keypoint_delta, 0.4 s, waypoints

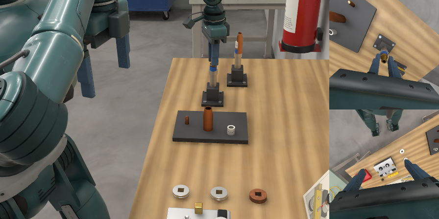R -115 322 673, 0 100 0, 41 0 91, 110. L 127 549 1226, 0 100 0, -18 0 98, 23. Base. Camera 695, -2 51 86, 100 4 0

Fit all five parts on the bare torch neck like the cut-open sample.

L500500500502500488498500511 B500500500
